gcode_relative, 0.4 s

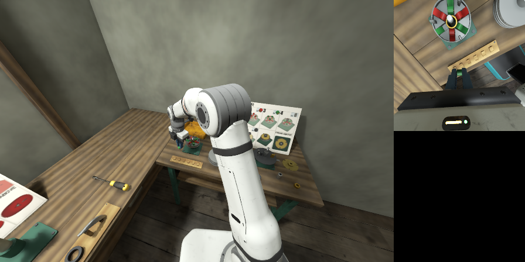R 538 288 116, 0 0 -100, -63 -78 0, 12. Base. Camera 9 156 662, 77 5 -63, 7 -100 0

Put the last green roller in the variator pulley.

G91 G1 X30.1 Y-13.1 Z12.7 A-0.2 B0.0 C-16.6 S0.0
